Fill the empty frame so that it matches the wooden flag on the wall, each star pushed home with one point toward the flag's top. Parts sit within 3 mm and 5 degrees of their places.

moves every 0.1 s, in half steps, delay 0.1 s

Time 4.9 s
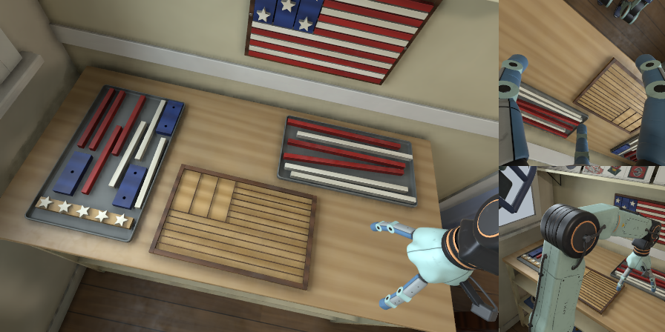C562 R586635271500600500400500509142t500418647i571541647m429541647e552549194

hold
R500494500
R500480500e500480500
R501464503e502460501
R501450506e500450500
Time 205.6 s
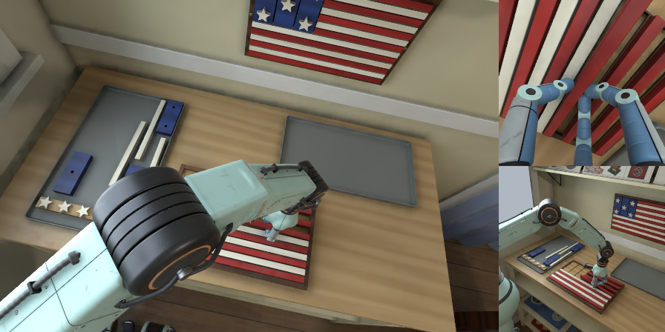C562 R532690306488599495520507598015t500479647i508510643m491510643e482576270

Rt500495499i512503502m490503502
Rt500496500i510502503m492502503
Rt500499500m494501502
Rt500501500i503500501
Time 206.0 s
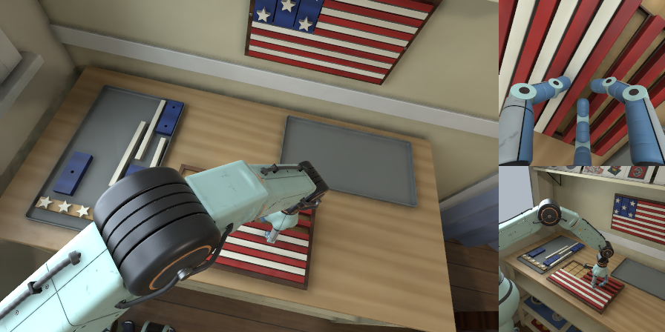C562 R532690306488599495520507598031t500474647i519512646m481512646e482576270

Rt500502500
R500498500
R500496500
hold
hold
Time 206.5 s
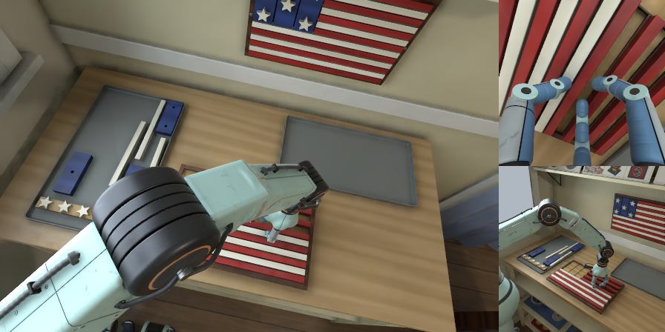C562 R532690306488599495519507598031t500476646i520512646m480512646e482575270

hold
R500488500
R493476503
R477470513501492498500
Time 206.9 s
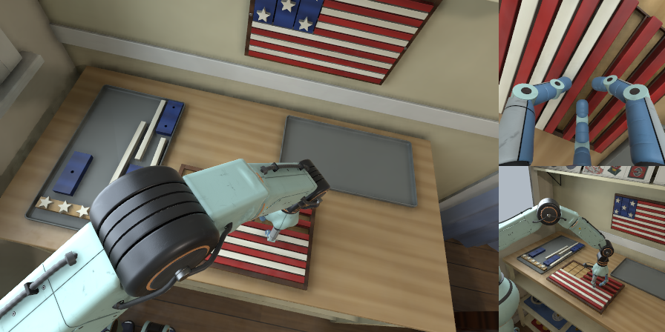C562 R532688306488599495520507598031t500476646i520512646m480512646e482575270

R457472524501482498500
R440482532503474499500
R429494537503470499500
R423500540503468499500
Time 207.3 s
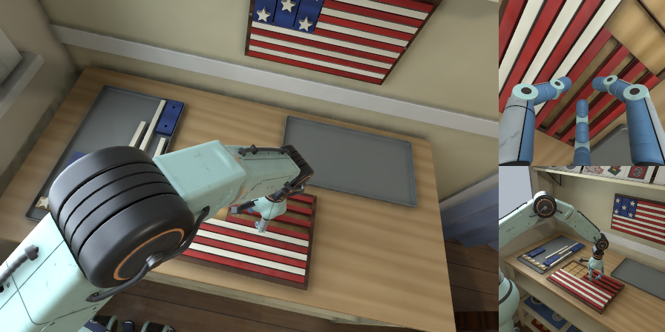C562 R520683312491599495502505600031t500476646i520512646m480512646e473567273

R421502539503468499500
R421502539503468499500
R421502539503468499500
R423502540503466499500
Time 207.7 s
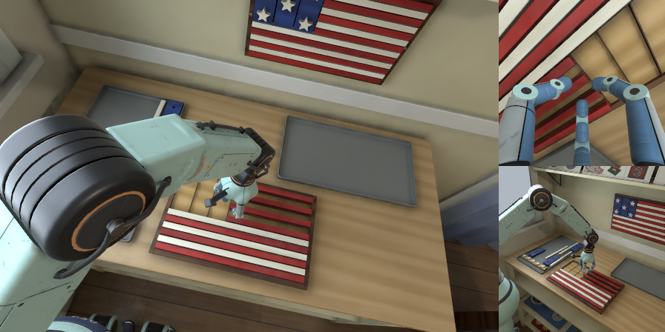C562 R502684321493600495477503597031t500476646i520512646m480512646e463562277

R423504540503466499500
R422504541503468499500
R422504541503468499500
R420502540502468501500
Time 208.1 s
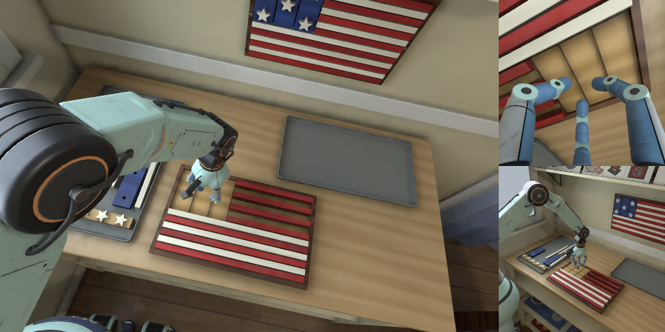C562 R488684329495600495456502590031t500476646i520512646m480512646e456561281

R419500538502468501500
R424500538503468499500
R424502538503466499500
R421502539503466499500
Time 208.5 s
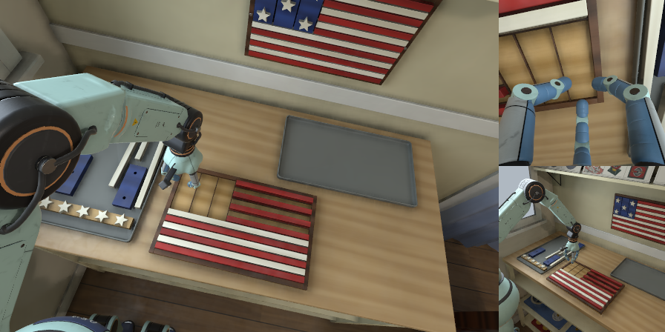C562 R470685338497600496435501576031t500476646i520512646m480512646e447560286

R423502540503468499500
R423500543504468501500
R423498543504468501500
R422500541503466499500
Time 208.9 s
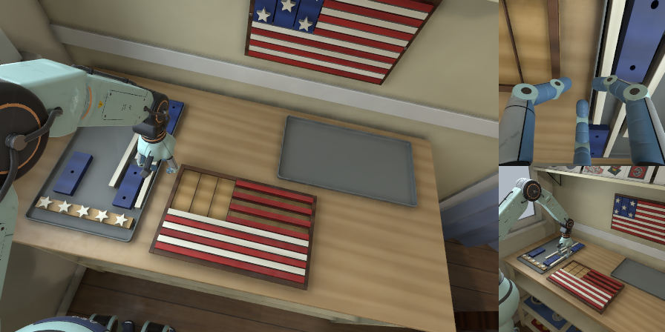C562 R453685347498600497418500558031t500476646i520512646m480512646e438560290

R422502541503466499500
R423504540503468499500
R424506538503468499500
R431518535503472499500
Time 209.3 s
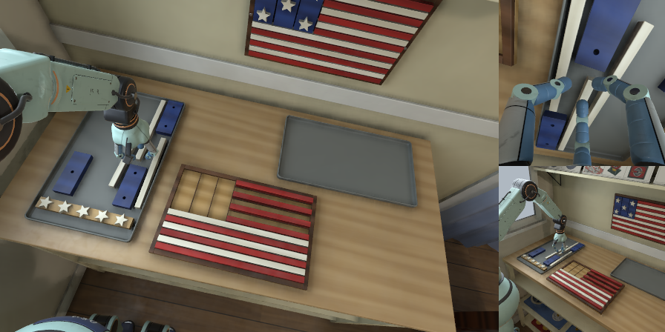C562 R434686357500600499405500532031t500476646i520512646m480512646e426563295

R440530532503480499500
R459526521502488501500
R482516509502496501500
R496506502
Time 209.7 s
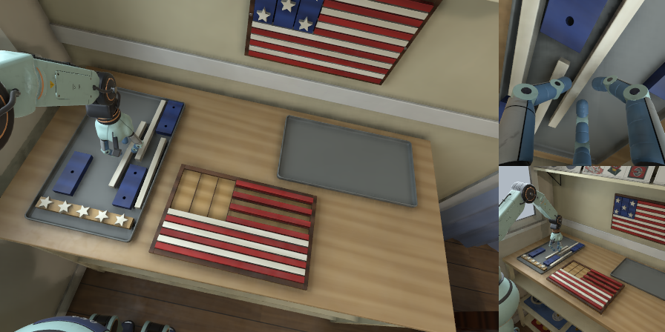C562 R425690361500600499403500522031t500476646i520512646m480512646e422568298

hold
R500500500
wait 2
R497506498
R495512497502500501500
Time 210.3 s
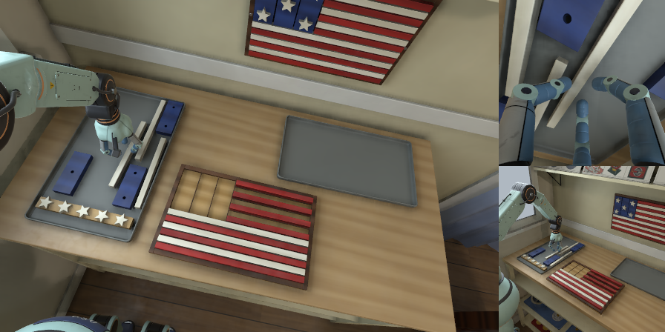C562 R425691362500600500403500523031t500476646i520512646m480512646e421568298

R497512498
R499508497
R497504501
R493504503
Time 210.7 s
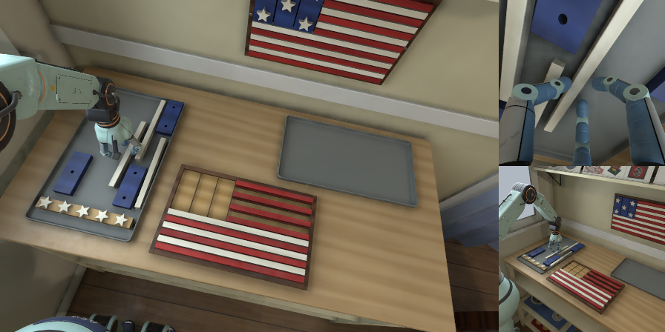C562 R424693361500600501403499523031t500476646i520512646m480512646e421569299

R492504502
R491506499
R494506498
R497506501
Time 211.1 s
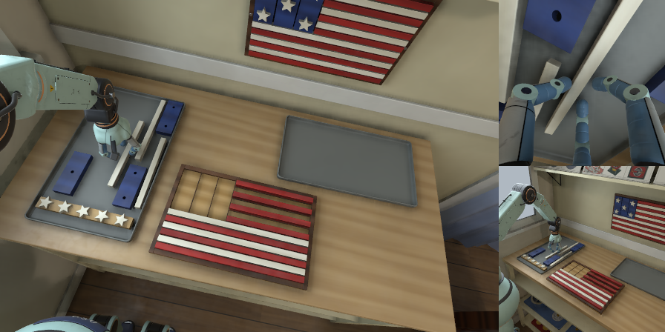C562 R423694361500600501403499523031t500476646i520512646m480512646e420570299

hold
R500502500
hold
hold
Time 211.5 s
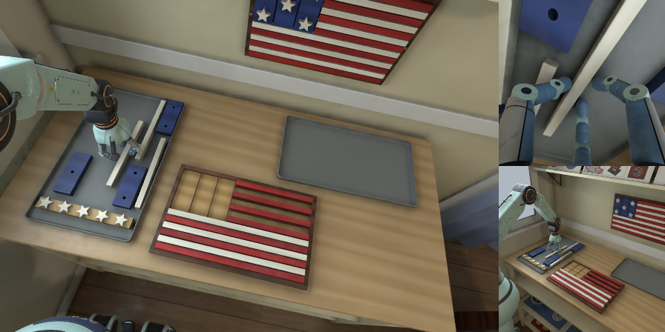C562 R422695361500600501403499523032t500476646i520512646m480512646e420570300

Rt500505500i497498500m503498500
hold
R500502500t500505500i496498500
Rt500504500i496498500m503498500
Rt500499500i496498500m503498500
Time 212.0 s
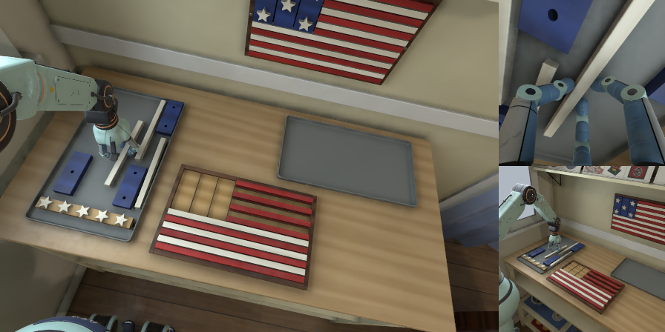C562 R422695361500600501403499523024t500480647i517511646m482511646e420571300

Rt500503499i498498499m502498499
Rt500509496i491494495m509494495
Rt500516492i485490490m515491491
Rt500517491i484489489m516489490
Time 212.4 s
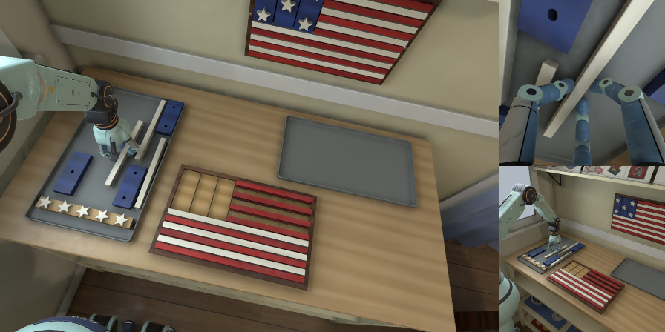C562 R422695361500600501403499523017t500481646i512509645m487509645e420571300

Rt500518491i490489493m510489493
Rt500516493i491489494m509490494
Rm508490494
Rt500516492
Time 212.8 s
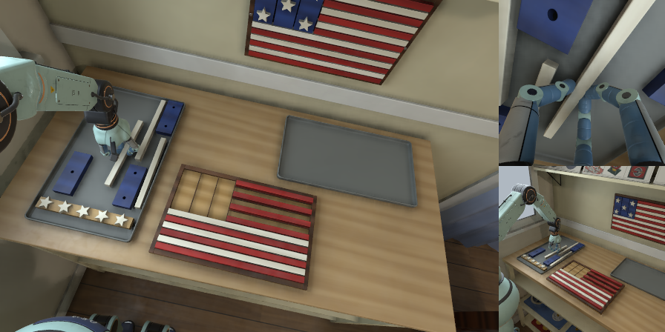C562 R422695361500600501403499523010t500482646i506509642m493509642e420571300

hold
R500494500t500516492i493490494m507490494
R499488502
R500484500t500515493i494490495m506491495
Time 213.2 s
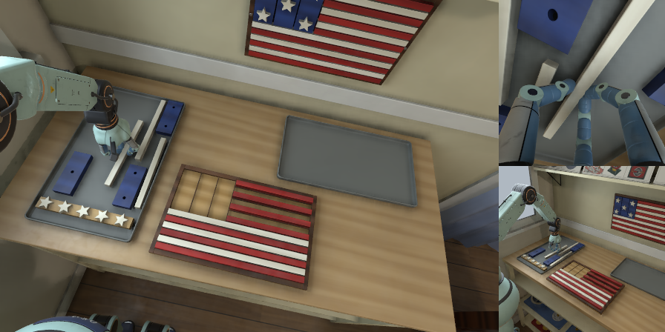C562 R422695361500600501403499523010t500482646i506509643m493509642e420570300

R502482501i495490495
R504474498m505491495
R505472496
R504482498
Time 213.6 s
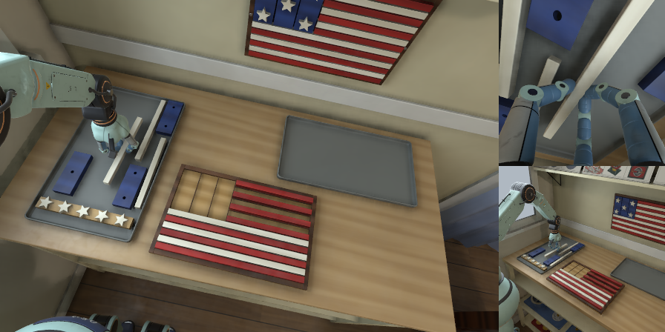C562 R423690361500600501403499523010t500482646i506509643m493509642e420566297

hold
R500500500
Ri496490496m504490496
R500498500
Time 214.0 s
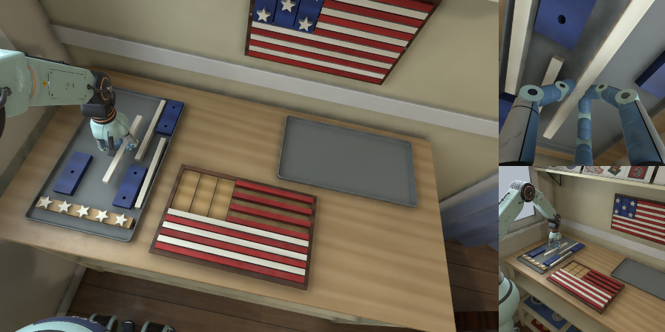C562 R423688361500600501403499523010t500482646i506509643m493509642e420566297

R507492497500502500500
R513484494500504500500
R516480491499504502500
R519478489499506502500t500514493i497490496m503491496
